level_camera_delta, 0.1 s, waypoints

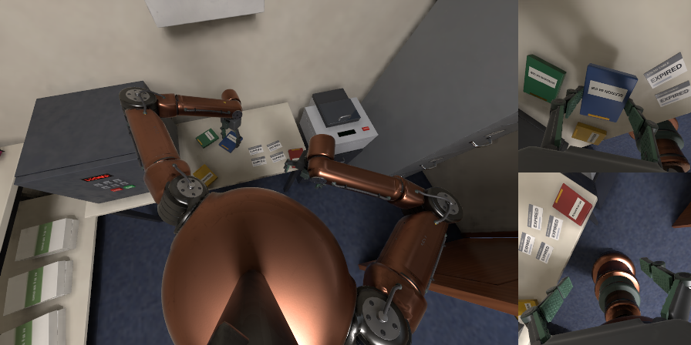R 189 731 256, 0 100 0, 86 0 -52, 138. L -166 873 541, -14 97 -20, 82 0 -58, 89. Camera 954, 0 93 36, 100 0 0

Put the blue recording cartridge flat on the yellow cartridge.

R500499501500500500500 L473499465500471500491
